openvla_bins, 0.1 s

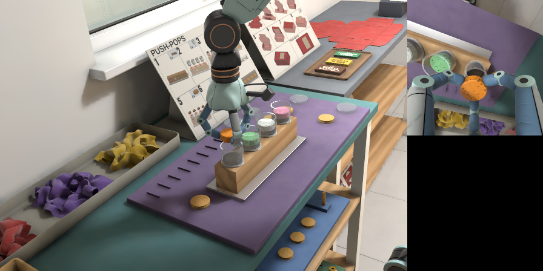R 62 8 1014, 10 87 48, -73 39 -55, 39, tips 0 -28 133, 21 11 132, -26 13 132. Base. Camera 651, -10 -87 -48

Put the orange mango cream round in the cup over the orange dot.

128 131 130 128 128 128 43 128 128 128 128 128 128 128 128 128 128 128 128
